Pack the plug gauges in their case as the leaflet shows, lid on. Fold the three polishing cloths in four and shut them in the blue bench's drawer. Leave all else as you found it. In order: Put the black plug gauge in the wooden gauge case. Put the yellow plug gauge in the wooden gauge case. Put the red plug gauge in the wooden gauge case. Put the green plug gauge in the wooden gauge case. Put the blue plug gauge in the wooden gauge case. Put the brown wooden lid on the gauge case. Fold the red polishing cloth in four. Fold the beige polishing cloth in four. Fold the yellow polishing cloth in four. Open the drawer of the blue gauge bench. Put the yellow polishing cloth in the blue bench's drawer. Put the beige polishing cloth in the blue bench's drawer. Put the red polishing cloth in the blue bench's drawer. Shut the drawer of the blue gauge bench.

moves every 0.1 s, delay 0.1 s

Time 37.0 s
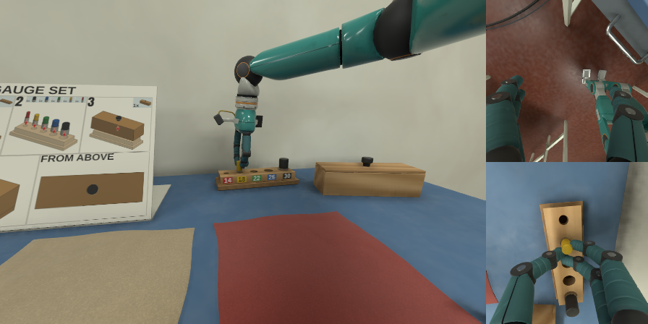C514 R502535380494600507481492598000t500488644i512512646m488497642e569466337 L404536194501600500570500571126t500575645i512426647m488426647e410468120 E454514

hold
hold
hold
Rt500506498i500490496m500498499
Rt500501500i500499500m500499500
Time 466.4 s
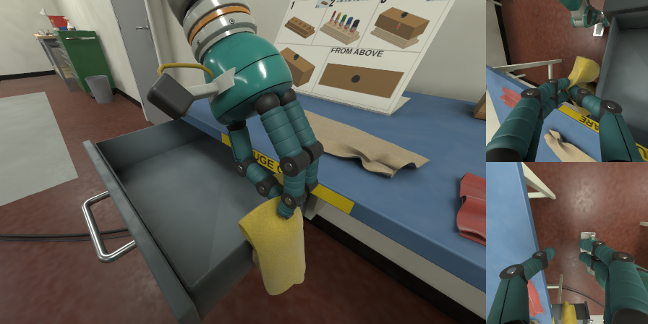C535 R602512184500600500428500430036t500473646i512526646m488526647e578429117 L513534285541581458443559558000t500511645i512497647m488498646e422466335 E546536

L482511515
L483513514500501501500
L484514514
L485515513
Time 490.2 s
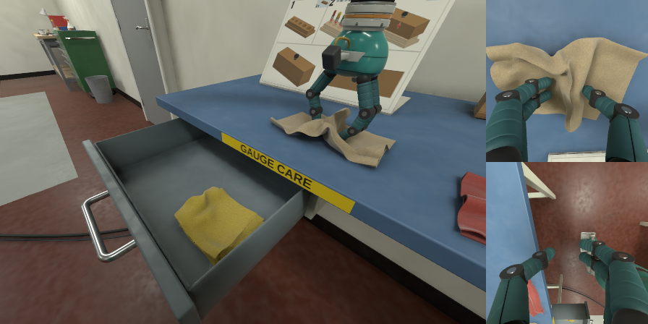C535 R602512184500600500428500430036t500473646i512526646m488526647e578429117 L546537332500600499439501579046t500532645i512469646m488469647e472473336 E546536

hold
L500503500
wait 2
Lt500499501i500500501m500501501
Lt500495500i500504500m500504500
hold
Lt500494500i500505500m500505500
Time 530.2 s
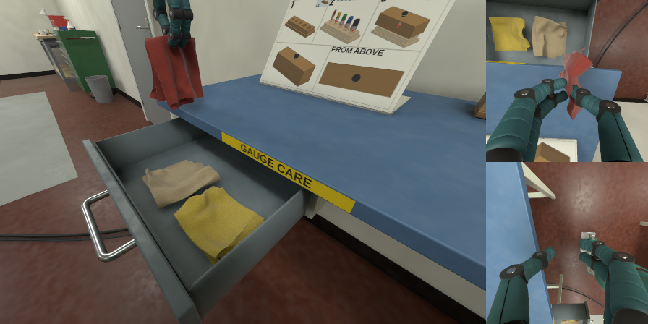C535 R602512184500600500428500430036t500473646i512526646m488526647e578429117 L467504363501600500430501572000t500510645i512492645m488495647e403441321 E546536

L464503507499500500500
L463505505
L464505504
L466506502
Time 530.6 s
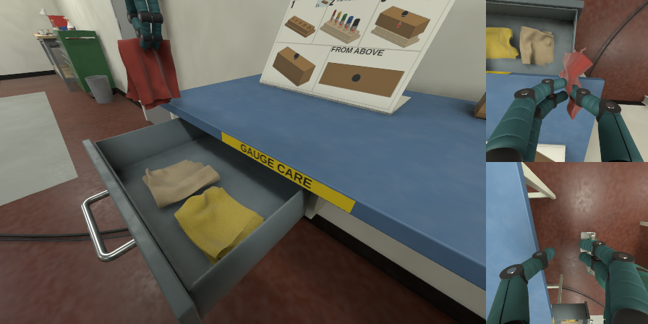C535 R602512184500600500428500430036t500473646i512526646m488526647e578429117 L451506366501600499430501572000t500510645i512492645m488495647e398435313 E546536

L468507500
L472508499
L475511499501500501500e493496491
L478518499502500502500
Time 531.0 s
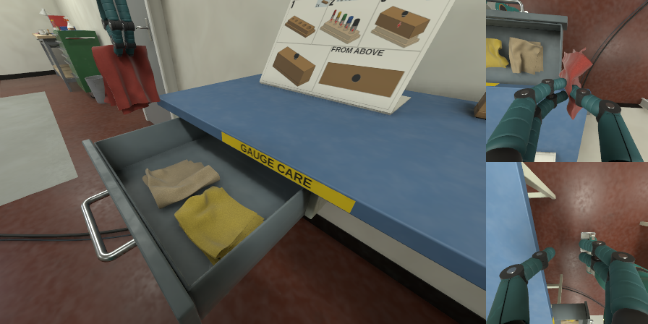C535 R602512184500600500428500430036t500473646i512526646m488526647e578429117 L438509367501600500430500572000t500510645i512492645m488495647e395431308 E546536

L481525498503500504500
L485531496504500505500
L492532496506500505500
L499531496508501507500
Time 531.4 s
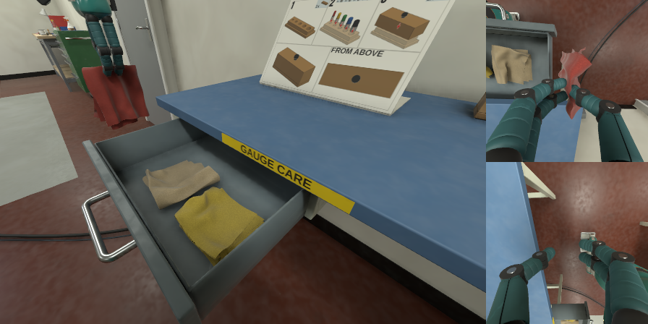C535 R602512184500600500428500430036t500473646i512526646m488526647e578429117 L431521366495600505430493571000t500510645i512492645m488495647e394431307 E546536

L505530494509501509500
L512524489510500509500
L517518484510500509500
L521514480509500508500
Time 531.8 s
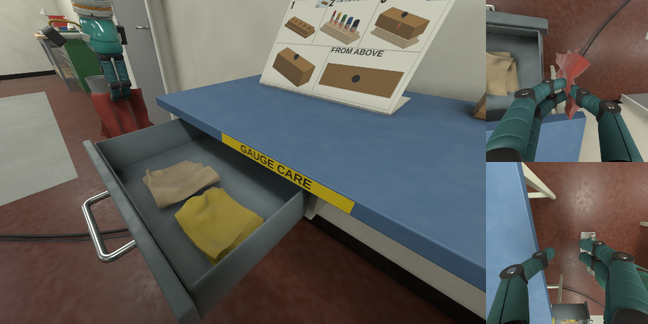C535 R602512184500600500428500430036t500473646i512526646m488526647e578429117 L433533362482597518433475569000t500510645i512492645m488495647e397435312 E546536

L523514478509500507500
L523515479508500506500
L522517480505500504500
L520518481504500503500
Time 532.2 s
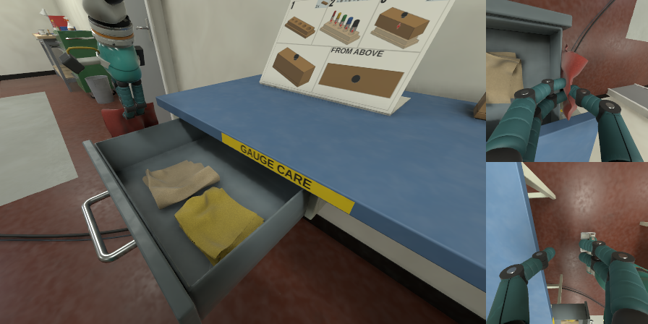C535 R602512184500600500428500430036t500473646i512526646m488526647e578429117 L443540353473592529436460566000t500510645i512492645m488495647e401444320 E546536

L520519481504500503500
L519520481503500503500
L519520482
L519521482
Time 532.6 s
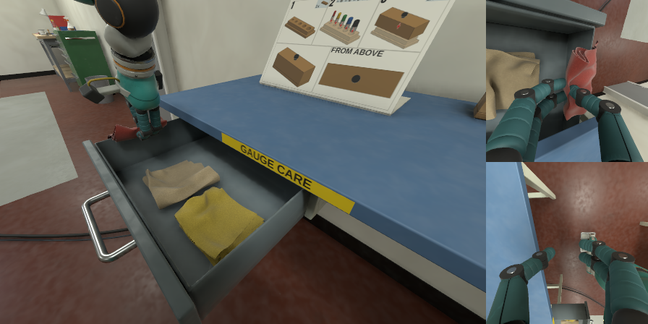C535 R602512184500600500428500430036t500473646i512526646m488526647e578429117 L451548344469589533438455564000t500510645i512492645m488495647e407457327 E546536

L518521482501501500500
L516519483e518526510
L515515484
L513511487
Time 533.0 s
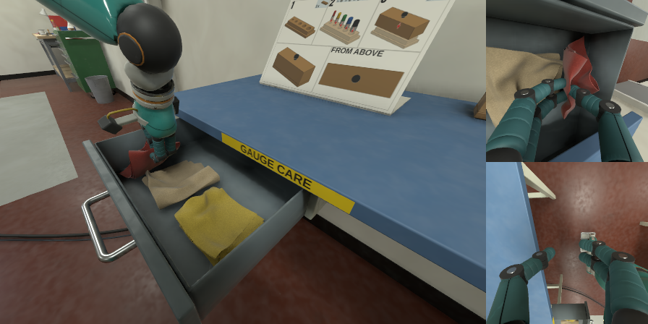C535 R602512184500600500428500430036t500473646i512526646m488526647e578429117 L458557337468589533438454564000t500510645i512492645m488495647e414468332 E546536

L509507491
L504504495
hold
L500501500
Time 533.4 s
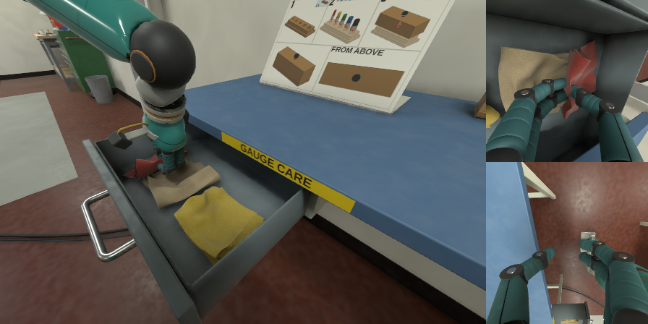C535 R602512184500600500428500430036t500473646i512526646m488526647e578429117 L462559333468589533438454564000t500510645i512492645m488495647e417472332 E546536

hold
hold
hold
L501500499
L502502498501500501500
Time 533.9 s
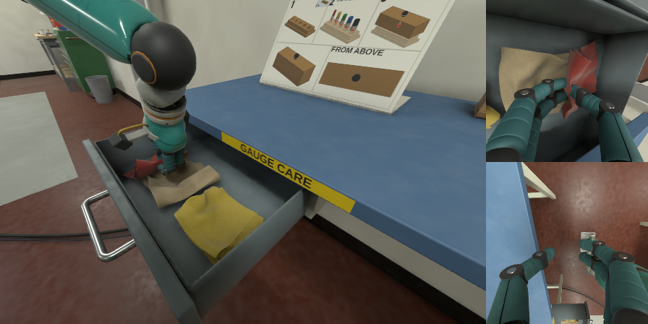C535 R602512184500600500428500430036t500473646i512526646m488526647e578429117 L462559333468589533438454564000t500510645i512492645m488495647e417472333 E546536

L503503497
L503504497501500501500
L504504497501499501500
L504504496501499501500
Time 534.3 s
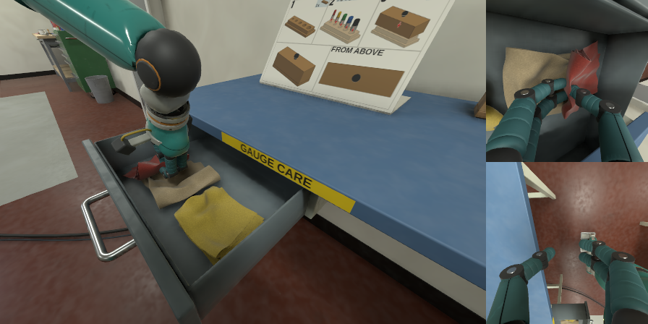C535 R602512184500600500428500430036t500473646i512526646m488526647e578429117 L463561332467588534439452563000t500510645i512492645m488495647e419476333 E546536

L503503496501500501500
L502502497
hold
hold
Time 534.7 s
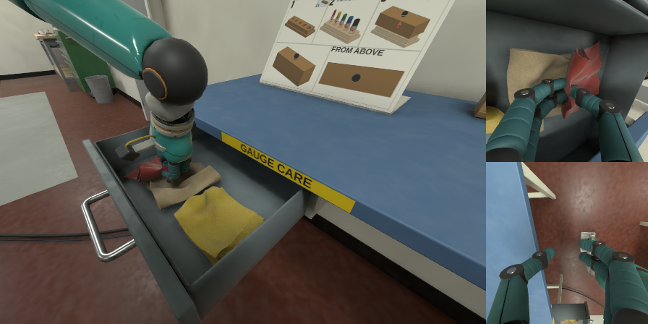C535 R602512184500600500428500430036t500473646i512526646m488526647e578429117 L464562331466587535439451562000t500510645i512492645m488495647e421478333 E546536

hold
Lt500483491i500510495m500514493
Lt500495496i500500498m500501497
Lt500509500i500489501m500487500
Lt500514500i500485501m500482500
Lt500517502i500485502m500481501
Lt500509501i500492501m500489500
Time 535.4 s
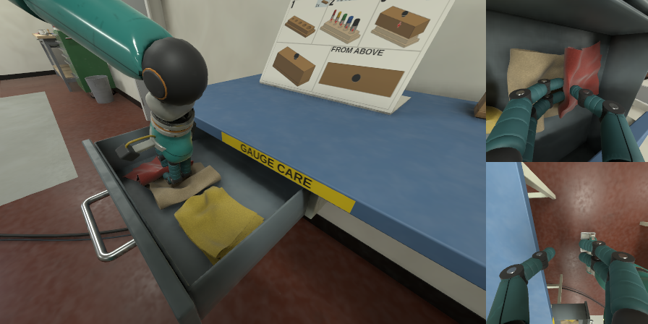C535 R602512184500600500428500430036t500473646i512526646m488526647e578429117 L464562331466587535439451562020t500519645i512481646m488483646e421478333 E546536

Lm500496500
hold
L501500500
L501501499499500499500
L502502498497500498500
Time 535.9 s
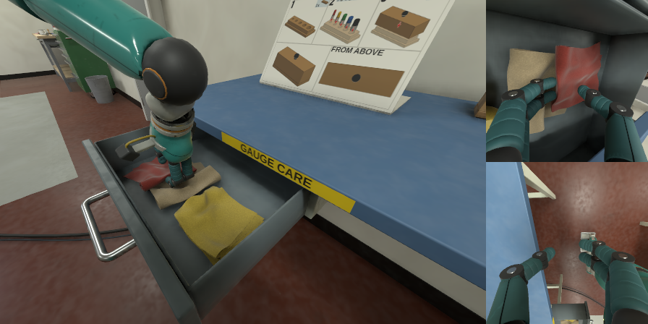C535 R602512184500600500428500430036t500473646i512526646m488526647e578429117 L464562331466587535439451563032t500525646i512476646m488476646e421478333 E546536

L502502496496500497500
L503501496495500495500
L503501496495500495500
L503501496494500495500
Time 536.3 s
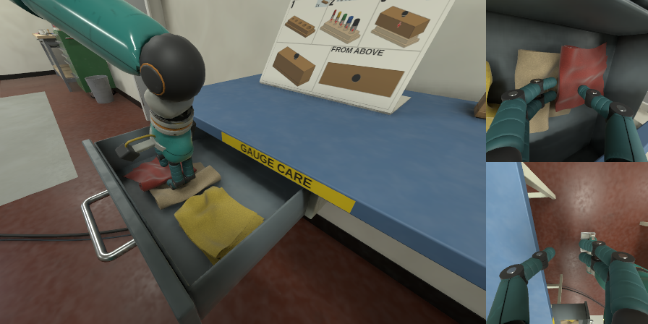C535 R602512184500600500428500430036t500473646i512526646m488526647e578429117 L465563329471591529436459565032t500525646i512476646m488476646e418475333 E546536

L503500496494500495500
L502499496494500494500
L501500497494500494500
L502500496494500495500
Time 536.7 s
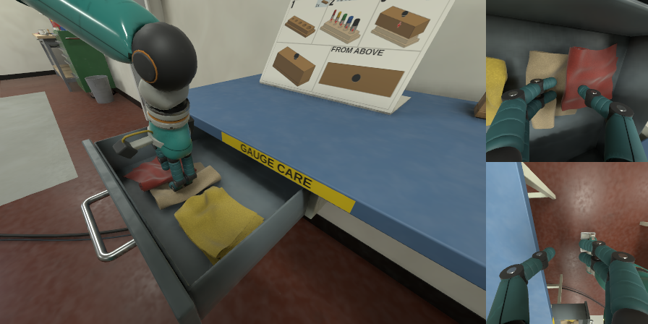C535 R602512184500600500428500430036t500473646i512526646m488526647e578429117 L467563327479595521434470569032t500525646i512476646m488476646e415471332 E546536

L502499496495500495500
L502498496495500495500
L503497497494500495500
L503496497494500495500
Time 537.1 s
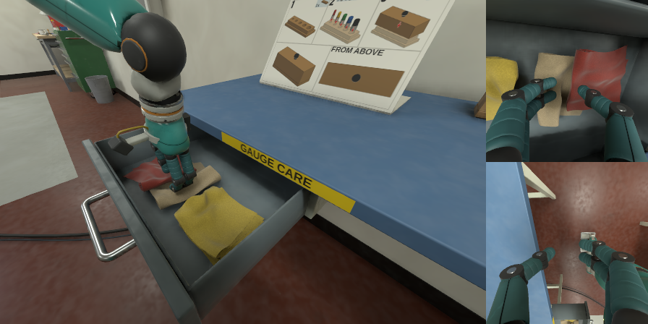C535 R602512184500600500428500430036t500473646i512526646m488526647e578429117 L468562325486598514432481571032t500525646i512476646m488476646e412467330 E546536

L502496497495499495500
L502496497496500496500
L502496497497500497500
L501498498498500498500
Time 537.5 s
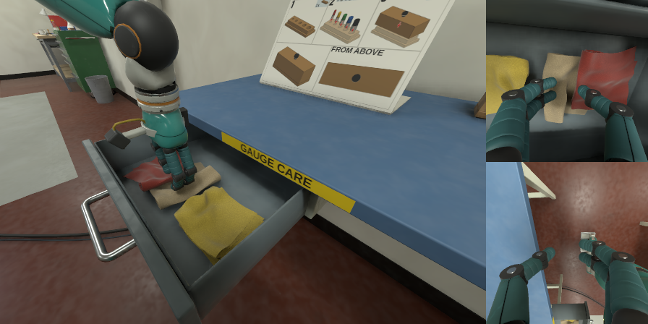C535 R602512184500600500428500430036t500473646i512526646m488526647e578429117 L470560324493600507431490571032t500525646i512476646m488476646e410463329 E546536

hold
hold
hold
L499493500498500499500
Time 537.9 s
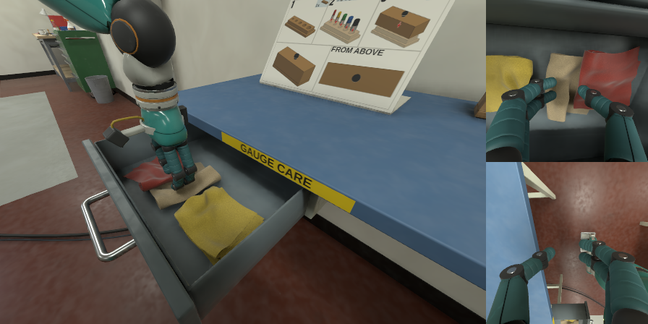C535 R602512184500600500428500430036t500473646i512526646m488526647e578429117 L470560324494600506431492571032t500525646i512476646m488476646e409463329 E546536

L499486500497500498500
L498478500496500496500
L496474499495499495500
L493470499494499495500
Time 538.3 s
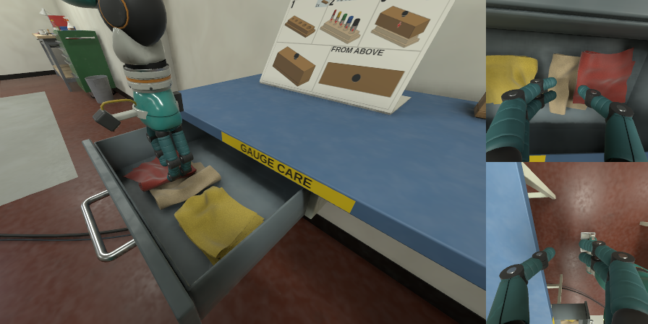C535 R602512184500600500428500430036t500473646i512526646m488526647e578429117 L469551323500600500430500571032t500525646i512476646m488476646e405453325 E546536

L489469499493500494500
L484472498494500494500
L482476497494500495500
L483482497495500496500
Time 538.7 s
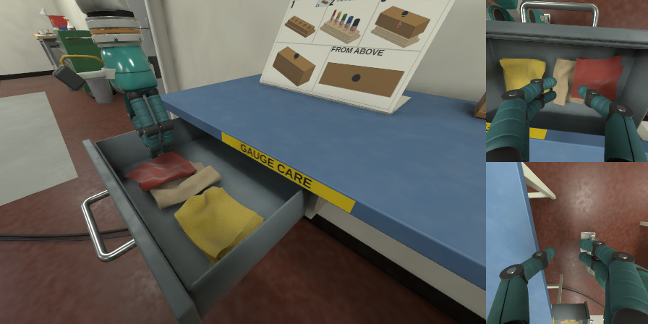C535 R602512184500600500428500430036t500473646i512526646m488526647e578429117 L463539323508599492431512571032t500525646i512476646m488476646e399437315 E546536

L487488499496500497500
L493494499
hold
L499500500
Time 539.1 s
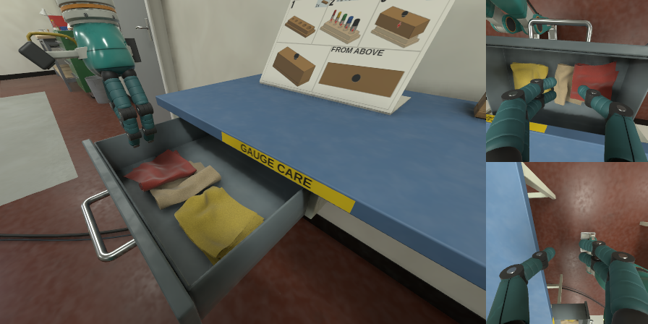C535 R602512184500600500428500430036t500473646i512526646m488526647e578429117 L459535322511599489431516571032t500525646i512476646m488476646e397431310 E546536

hold
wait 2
L494500499499500501500
L486500496497500501500
L478500493496499502500
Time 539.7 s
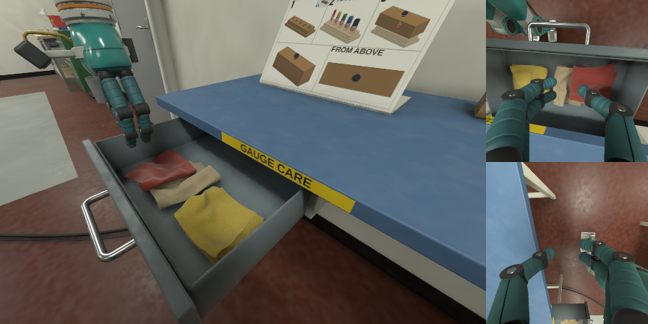C535 R602512184500600500428500430036t500473646i512526646m488526647e578429117 L456535321510599487431516570032t500525646i512476646m488476646e397430309 E546536

L473500491495499502500
L470500489494500503500
L469500487493500503500e495491487
L471500484493500503500e495493488
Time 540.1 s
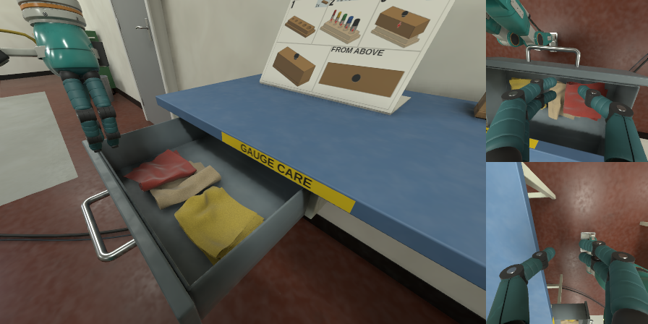C535 R602512184500600500428500430036t500473646i512526646m488526647e578429117 L443536317506598479430519568032t500525646i512476646m488476646e395425303 E546536

L473501482493500503500
L474504478494500504500
L476508475496500504500
L478514475498500504500
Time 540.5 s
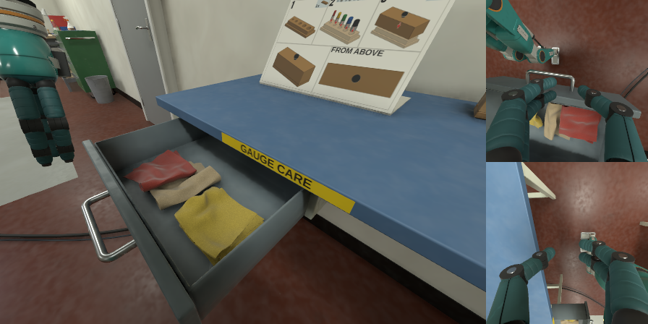C535 R602512184500600500428500430036t500473646i512526646m488526647e578429117 L432538308501596471429521567032t500525646i512476646m488476646e394422299 E546536

L481519476498500504500
L487523482500501503500
L493525488502501503500
L497528492503501503500
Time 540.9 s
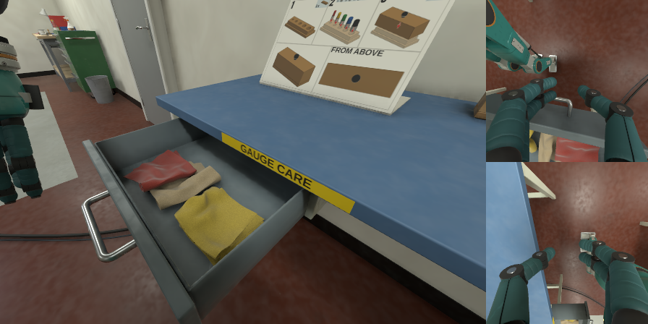C535 R602512184500600500428500430036t500473646i512526646m488526647e578429117 L426548300496596471428518567032t500525646i512476646m488476646e396425304 E546536

L500531493504501502500
L502532494505501502500
L504530494505501502500
L505525496504501501500
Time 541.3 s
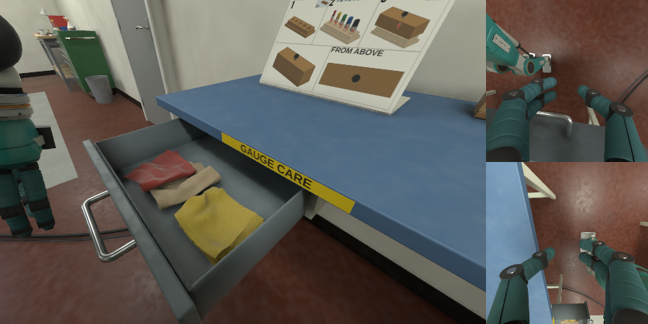C535 R602512184500600500428500430036t500473646i512526646m488526647e578429117 L426561296493597476429512569032t500525646i512476646m488476646e397438314 E546536

L504518498503501501500
L502509499
L501503500
hold
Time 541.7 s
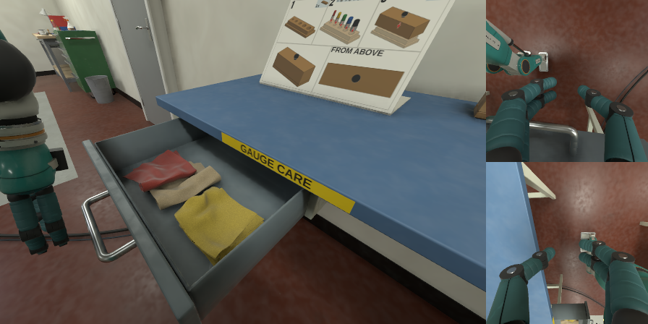C535 R602512184500600500428500430036t500473646i512526646m488526647e578429117 L427566296492597478429509570032t500525646i512476646m488476646e397444317 E546536

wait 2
L502500502
L504501504501500500500
L507502505502500500500
L509502507502501500500
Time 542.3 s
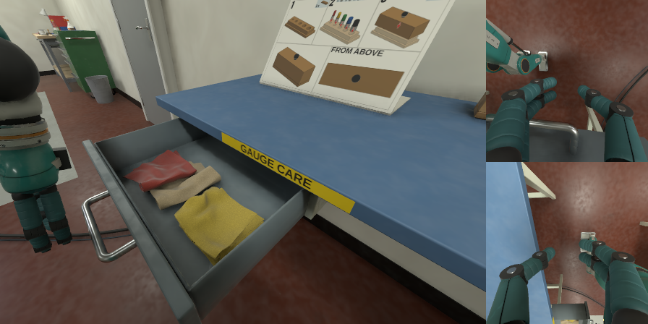C535 R602512184500600500428500430036t500473646i512526646m488526647e578429117 L429567297492598479429509570032t500525646i512476646m488476646e397445317 E546536

L511501509503501500500
L512501510503501500500
L512500509503500500500
L513500511504500499500
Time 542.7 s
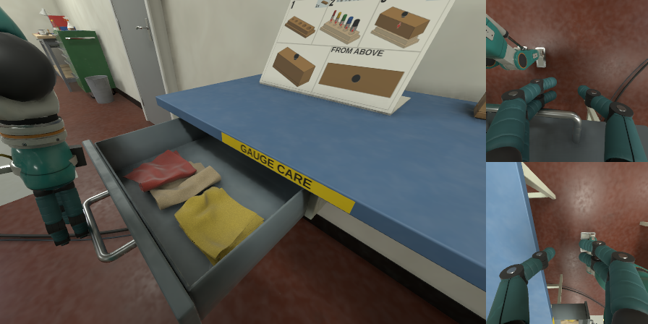C535 R602512184500600500428500430036t500473646i512526646m488526647e578429117 L433567300491598483430506571032t500525646i512476646m488477646e398447319 E546536

L514501511504500499500
L514501512504500499500
L514500512504500499500m500499501
L514500512504500498500
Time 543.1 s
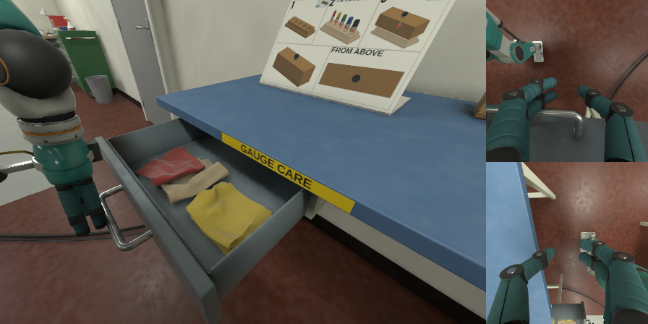C535 R602512184500600500428500430036t500473646i512526646m488526647e578429117 L438567305493599489430503572031t500525646i512476646m488477646e399449320 E546536

L514500511504500499500
L514500512504500499500m500498500
L514501512504500499500
L514501512504499499500m500497500
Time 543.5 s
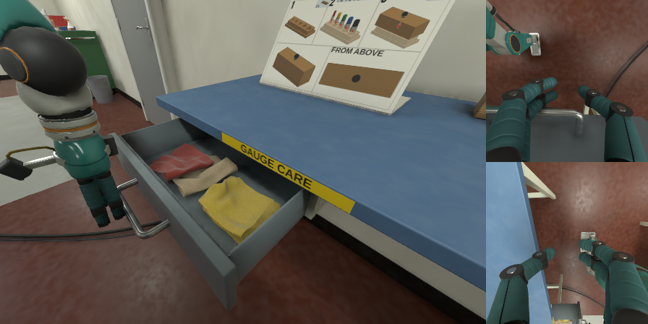C535 R602512184500600500428500430036t500473646i512526646m488526647e578429117 L444567309494600494431500572031t500525646i512476646m488478647e400451321 E546536

L514500511504499499500
L514500512504500498500
L514500512503500498500
L514500512503500497500m500497501
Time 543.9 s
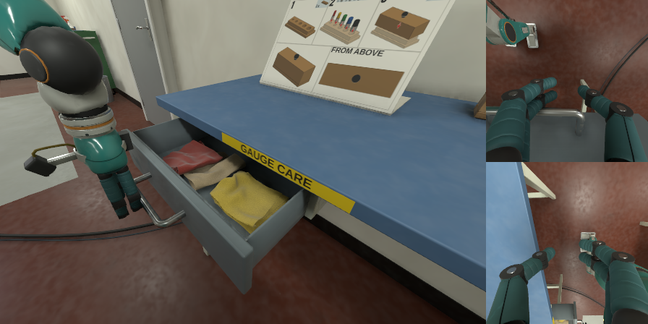C535 R602512184500600500428500430036t500473646i512526646m488526647e578429117 L449567314497600500431498572031t500525646i512476646m488477646e401454323 E546536

L514500511503500497500
L514500511503500497500
L514500512503499497500
L514500512503499497500
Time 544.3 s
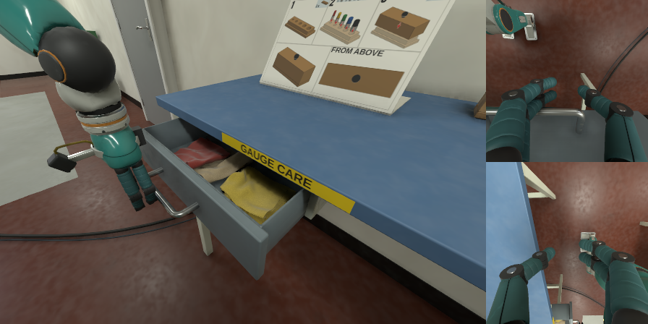C535 R602512184500600500428500430036t500473646i512526646m488526647e578429117 L454567319500600504431498572032t500525646i512476646m488476647e402455324 E546536

L514500511502500497500m500498500
L514500511502500497500
L514500512503500497500
L514500512503499497500
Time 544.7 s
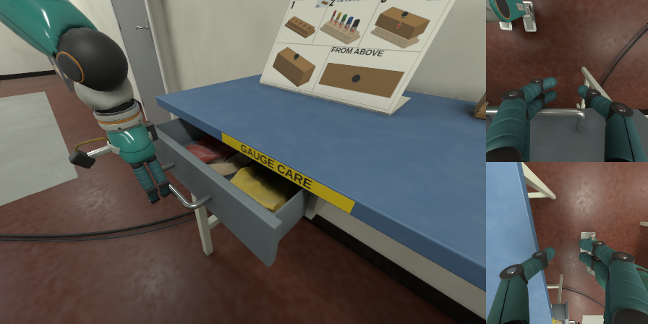C535 R602512184500600500428500430036t500473646i512526646m488526647e578429117 L459567323504600507431498572032t500525646i512476646m488477647e403457325 E546536

L514500512503499497500m500497500
L514499512503500497500
L513499511503500497500
L512500509502500497500m500498500
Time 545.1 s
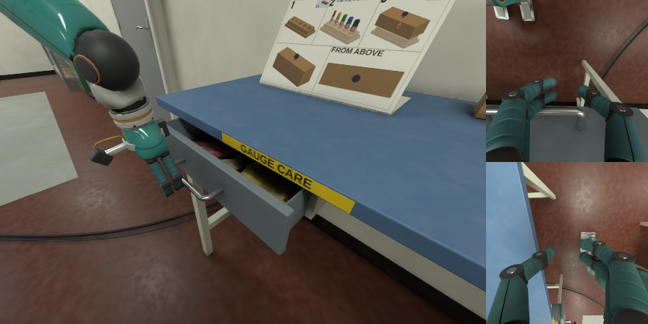C535 R602512184500600500428500430036t500473646i512526646m488526647e578429117 L464567328508599511430497572032t500525646i512476646m488476647e404459326 E546536

L510500507e504501503
L507499506501499498500e503499502
L504499504501499499500e502500501
hold
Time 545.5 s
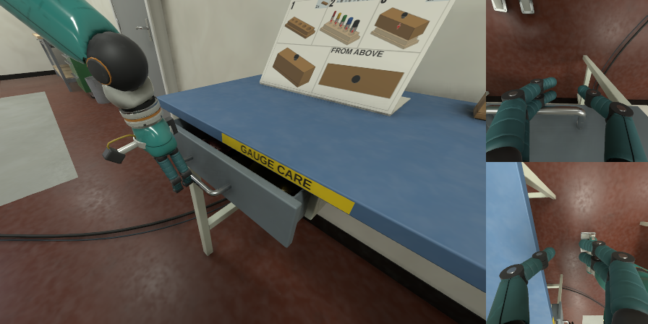C535 R602512184500600500428500430036t500473646i512526646m488526647e578429117 L467568330511599513430498572032t500525646i512476646m488475647e405460326 E546536

L502499501
hold
Lm500500499
L503499502
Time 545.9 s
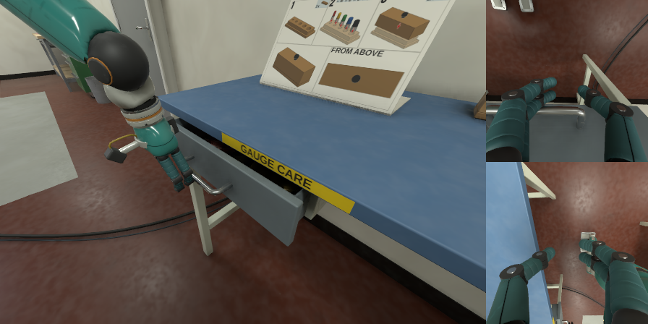C535 R602512184500600500428500430036t500473646i512526646m488526647e578429117 L467567331511599513430498572032t500525646i512476646m488476646e405460326 E546536

L503499503501500499500
L504499503
L504500503m500500501
L504499503501499499500
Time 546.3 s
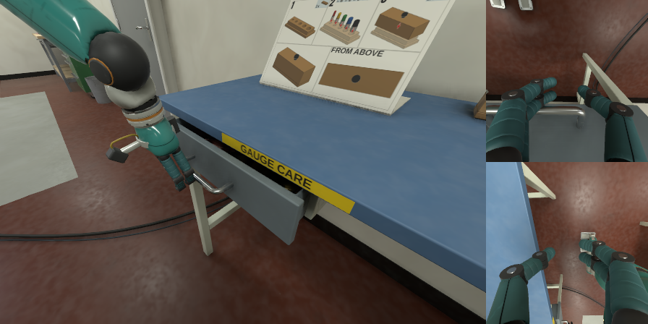C535 R602512184500600500428500430036t500473646i512526646m488526647e578429117 L468568331511598514430497572032t500525646i512476646m488476646e406460327 E546536

L504499503
L504500503500500499500
L504499504501500498500
L504499504
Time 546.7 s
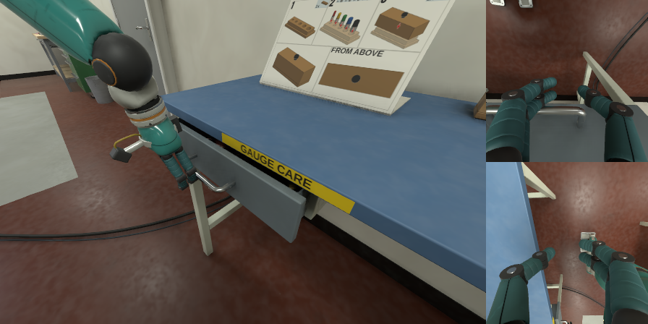C535 R602512184500600500428500430036t500473646i512526646m488526647e578429117 L469567332513598516430498572032t500525646i512476646m488476647e406461327 E546536

L504500504
L504499504
L504499503501499499500
L504499504
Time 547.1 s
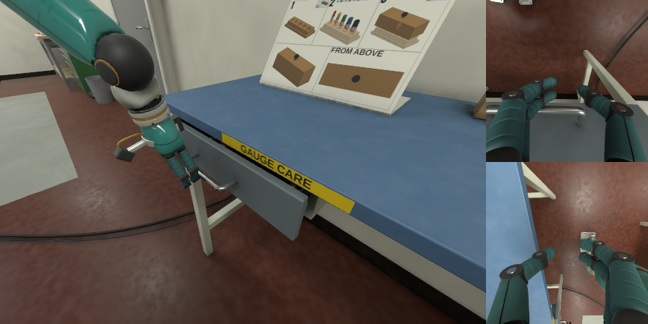C535 R602512184500600500428500430036t500473646i512526646m488526647e578429117 L470567333513598517430497572032t500525646i512476646m488476647e406461327 E546536

L504500504
L504499504501500499500
L504499503
L503500503
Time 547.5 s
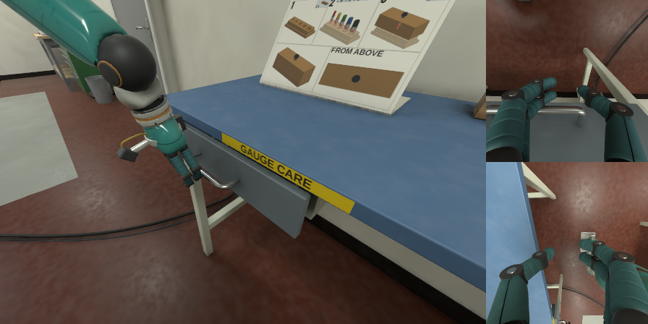C535 R602512184500600500428500430036t500473646i512526646m488526647e578429117 L471567334514597518430497572032t500525646i512476646m488476647e406462327 E546536

L504499504501499498500
L504499504
L504499503
L504499503500500499500
